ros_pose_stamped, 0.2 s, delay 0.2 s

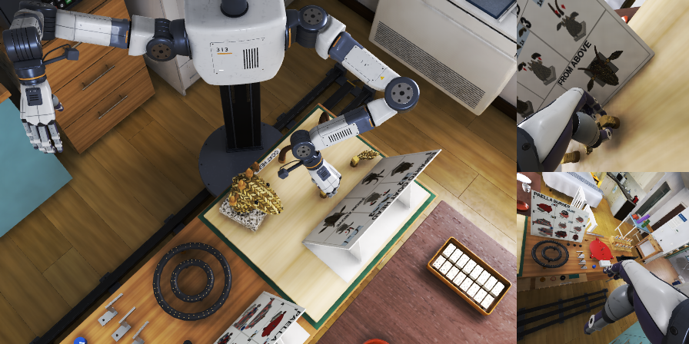R 416 -466 520, 0 0 -100, 100 0 0, 96, tips 15 -12 123, 21 106 124, 4 106 125, -13 107 122, -28 104 102. L 458 241 51, -10 14 -98, -82 -58 0, 12, tips 15 -27 124, 16 -65 126, 6 -43 74, -10 -40 66, -21 -39 59. Base. Camera 1119 -25 1636, -43 3 -90, 10 99 -1
right_pose: {position: {x: 0.4158, y: -0.4664, z: 0.5198}, orientation: {x: -0.707, y: -0.707, z: 0.000, w: 0.000}}
right_gripper: {position: 0.0960}
right_thumb: {thumb_x: 0.0149, thumb_y: -0.0120, thumb_z: 0.1231}
right_index: {index_x: 0.0211, index_y: 0.1056, index_z: 0.1242}
right_middle: {middle_x: 0.0040, middle_y: 0.1062, middle_z: 0.1253}
right_ring: {ring_x: -0.0125, ring_y: 0.1067, ring_z: 0.1216}
right_little: {little_x: -0.0281, little_y: 0.1044, little_z: 0.1022}
left_pose: {position: {x: 0.4579, y: 0.2409, z: 0.0514}, orientation: {x: -0.885, y: 0.457, z: 0.077, w: 0.041}}
left_gripper: {position: 0.0121}
left_thumb: {thumb_x: 0.0151, thumb_y: -0.0269, thumb_z: 0.1242}
left_index: {index_x: 0.0155, index_y: -0.0646, index_z: 0.1258}
left_middle: {middle_x: 0.0061, middle_y: -0.0434, middle_z: 0.0744}
left_ring: {ring_x: -0.0101, ring_y: -0.0402, ring_z: 0.0660}
left_little: {little_x: -0.0214, little_y: -0.0389, little_z: 0.0595}
base: {forward: 0.0000, left: 0.0000, turn_left: 0.000}

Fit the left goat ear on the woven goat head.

right_pose: {position: {x: 0.4157, y: -0.4664, z: 0.5199}, orientation: {x: -0.707, y: -0.707, z: 0.000, w: 0.000}}
left_pose: {position: {x: 0.4579, y: 0.2410, z: 0.0514}, orientation: {x: -0.885, y: 0.457, z: 0.077, w: 0.041}}
left_gripper: {position: 0.0038}
left_thumb: {thumb_x: 0.0151, thumb_y: -0.0322, thumb_z: 0.1243}
left_index: {index_x: 0.0155, index_y: -0.0605, index_z: 0.1250}
left_middle: {middle_x: 0.0060, middle_y: -0.0435, middle_z: 0.0746}
left_ring: {ring_x: -0.0099, ring_y: -0.0404, ring_z: 0.0656}
left_little: {little_x: -0.0212, little_y: -0.0389, little_z: 0.0595}
base: {forward: -0.0001, left: 0.0001, turn_left: 0.000}
